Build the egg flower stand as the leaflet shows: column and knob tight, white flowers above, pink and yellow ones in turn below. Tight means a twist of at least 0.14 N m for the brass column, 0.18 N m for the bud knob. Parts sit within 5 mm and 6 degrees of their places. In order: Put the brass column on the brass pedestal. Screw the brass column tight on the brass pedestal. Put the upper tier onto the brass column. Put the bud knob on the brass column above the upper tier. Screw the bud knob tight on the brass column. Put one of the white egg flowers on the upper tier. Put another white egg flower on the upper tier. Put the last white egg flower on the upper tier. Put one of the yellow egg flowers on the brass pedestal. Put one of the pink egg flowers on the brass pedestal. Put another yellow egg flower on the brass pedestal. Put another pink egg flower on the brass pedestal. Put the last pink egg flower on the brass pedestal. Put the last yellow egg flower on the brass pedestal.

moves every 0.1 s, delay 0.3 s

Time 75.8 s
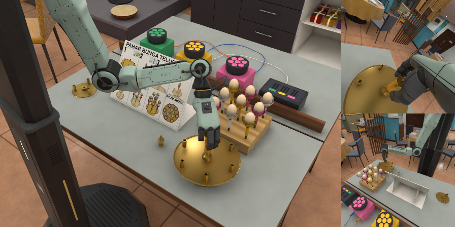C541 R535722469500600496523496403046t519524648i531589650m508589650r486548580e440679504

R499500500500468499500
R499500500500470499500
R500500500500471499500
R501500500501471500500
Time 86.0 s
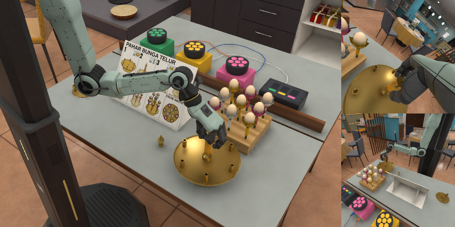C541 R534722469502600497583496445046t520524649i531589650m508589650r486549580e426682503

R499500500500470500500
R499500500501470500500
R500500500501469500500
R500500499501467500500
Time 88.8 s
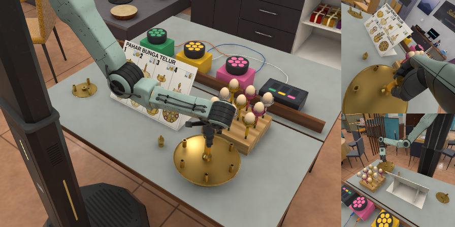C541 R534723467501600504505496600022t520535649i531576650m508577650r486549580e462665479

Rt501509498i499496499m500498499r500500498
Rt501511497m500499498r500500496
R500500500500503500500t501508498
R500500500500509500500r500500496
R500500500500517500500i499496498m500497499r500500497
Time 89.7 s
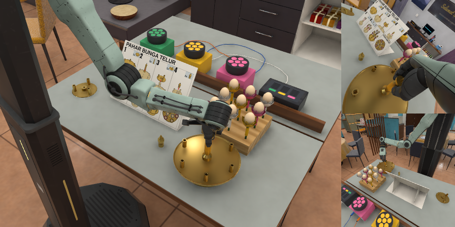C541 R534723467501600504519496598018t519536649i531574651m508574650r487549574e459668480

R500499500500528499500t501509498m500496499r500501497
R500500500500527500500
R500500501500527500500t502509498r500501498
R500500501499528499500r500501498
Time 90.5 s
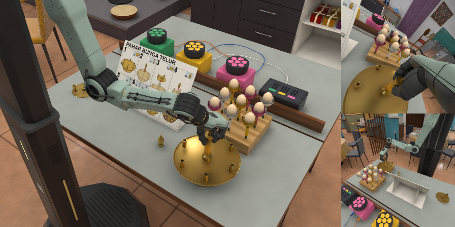C541 R534723468503600502586496551018t519536649i532573650m509573650r486551568e437679491

R500499501499527500500
R500499501499528500500
R501500501500528499500t503510498
R501500501500528499500
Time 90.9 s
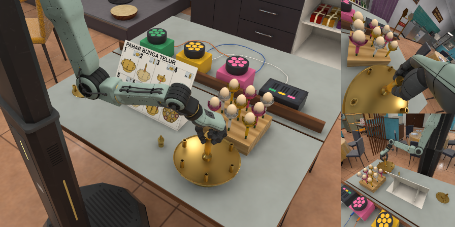C541 R534722468503600501599496511018t519536649i532573650m509573650r486551567e429681498

R501500501499528500500
R501500501499528501500
R501500501499528501500t504510497i498496498
R502500501500528500500
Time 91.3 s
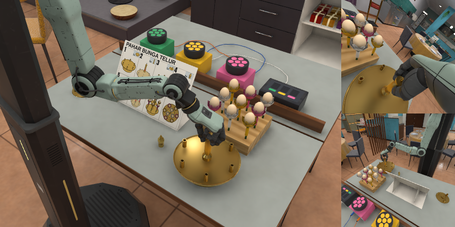C541 R534722469504600499595496468018t518536649i532573650m509573650r486551567e425682502

R502500501500528500500
R501500501499527501500
R502500501499528501500
R502500500500528501500
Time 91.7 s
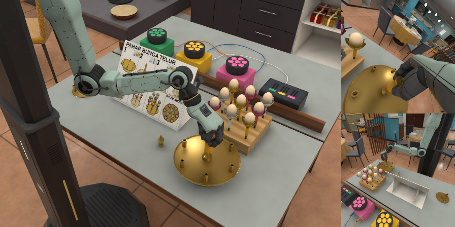C541 R534723469503600498573496432018t518536649i531573650m508573650r486551567e427682503

R501499500500528501500
R501500501500528501500
R501500501500528501500
R501500501500528501500
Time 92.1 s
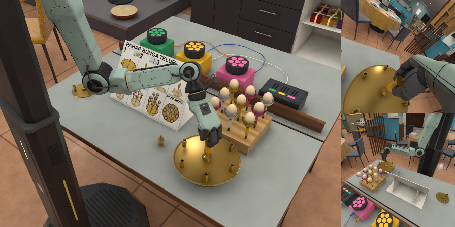C541 R535723469502600496538496408018t519536649i530573650m508573650r486551567e435681504

R501500501500528501500
R501500501501524502500
R501500501501518502500t504509498
R501499500500511501500
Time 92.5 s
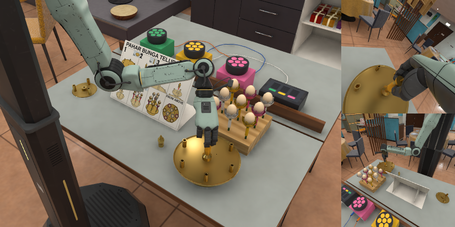C541 R535723469501600496497496400018t519536649i530573650m508573650r486551567e446677505

R501499501500505501500
hold
hold
R501501500t502506499i500496500m499497499
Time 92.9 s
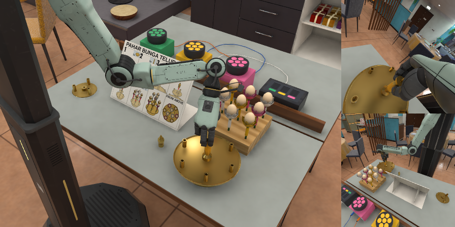C541 R535723469499600496469496405018t520536649i530573650m508573650r486551567e455674504

R501502500501498500500t501502500i500499500m500499500
R500502500501491500500t500499500i500501500m500501500
R500502500500482501500
R500502501500471501500t500499500i500502500m500501500
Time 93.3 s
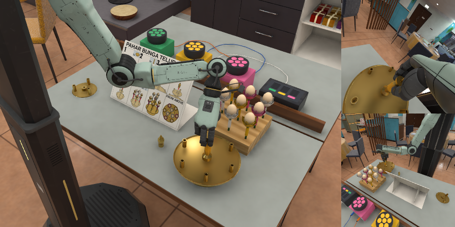C541 R535723469499600496468496405018t520536649i531573650m508573650r486551567e456673504

R500501501500463501500m500501500
R499501500500460500500t500497500i500504500m500503500
R498500500500461499500t500494500i500507500m500509500r500499504
R498500500500463499500t499491500i500510500m500512499r500499506
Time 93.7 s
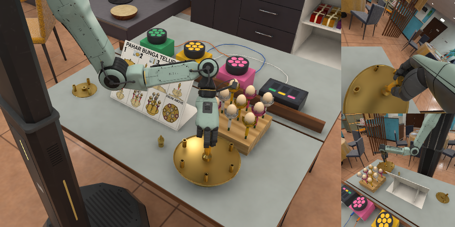C541 R535723469500600496500496400021t520535649i531575650m508575650r486551567e448676504

R500500500500465500500t499491500i500510500m500511500r500499508
R500501500500467500500m500506500r500499507
R499501499500469500500m500502500r500499506
R499500499500470499500r500499504
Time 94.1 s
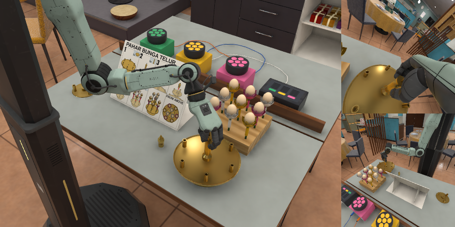C541 R535723469502600496555496417037t520528649i531583650m508585650r486550572e432681504

R499500500501470499500
R499500500501471500500
R500501500500471500500
R500501500500471500500
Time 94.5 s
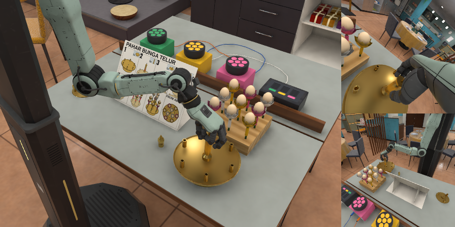C541 R534723469503600497587496451046t519523649i531588650m508589650r487549579e425682503

R500500499501470500500
R500499499501469500500
R499500500501468500500
R500500500500467500500
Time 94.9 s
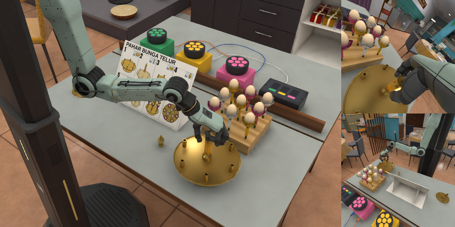C541 R534723469504600499600496493046t519523649i531588650m508589650r487549579e426682501

R500500500500465501500
R500500500501462501500
R500500499501460501500
R500500499501460501500
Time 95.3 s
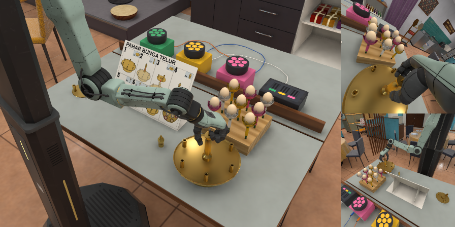C541 R534723468505600500591496541046t519523649i531588650m508589650r487549579e433680495

R500500499500460501500
R500499500500459501500
R500499500500465502500
R499499500500474502500
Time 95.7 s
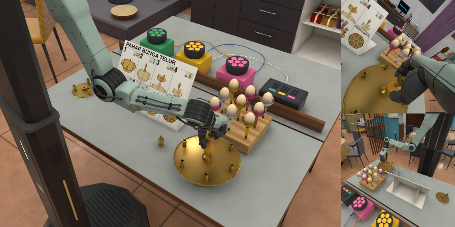C541 R534723467504600503552496586046t519523649i531588650m508589650r487549579e447675485

R499499500500485501500
R499498501500494501500
R499499501
hold
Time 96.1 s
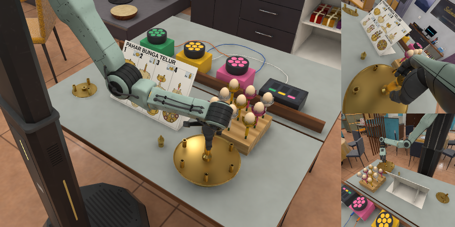C541 R534723467501600504507496600046t519523649i531588650m508589650r487549579e460666479

Rt500502500i500499500m500499500
Rt500505500i500495500m500496500
Rt500506500m500495500
Rt500506500i500495500m500495500
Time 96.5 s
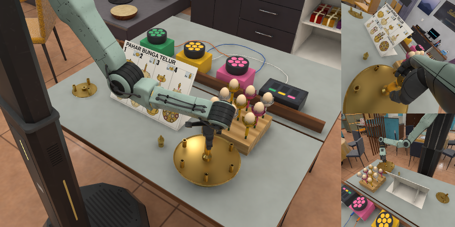C541 R534723467500600504505496600046t519523649i531588650m508589650r487549579e462665479

Rt500505500i500495500m500495500
Rt500505500i500495500m500495500
Rt500505500i500495500m500495500
Rt500505500i500494500m500495500
